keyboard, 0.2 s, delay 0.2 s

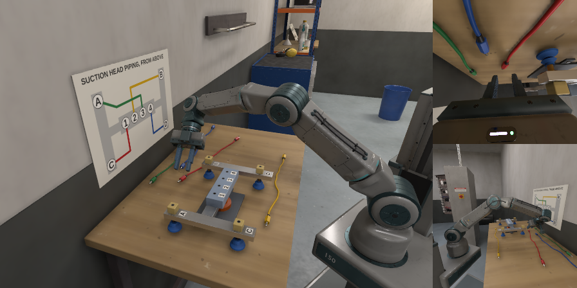R -112 477 747, -17 67 -72, 97 0 -23, 30. Base. Camera 525, 0 46 89, 100 0 0

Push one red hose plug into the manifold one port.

> d2 f12 s2 x2
